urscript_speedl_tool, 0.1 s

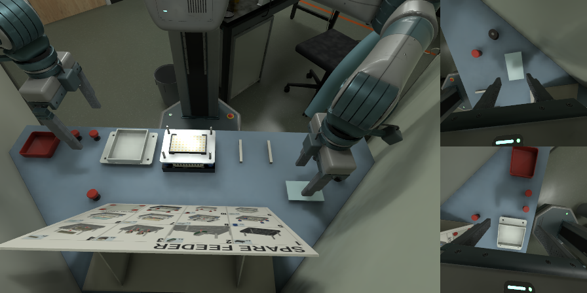R -340 451 373, 1 100 0, 2 0 100, 128. L 222 494 246, -1 100 0, -2 0 -100, 71. Base. Camera 578, 2 83 56, 100 -2 0

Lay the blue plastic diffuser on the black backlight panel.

speedl(in_tool([0.000, 0.000, 0.000, 0.00, 0.00, 0.00]), a=5) # right
rq_move(0) # right
speedl(in_tool([0.022, 0.008, 0.056, 0.00, 0.00, 0.00]), a=5) # left
rq_move(113) # left
set_base([0.000, 0.000, 0.00])
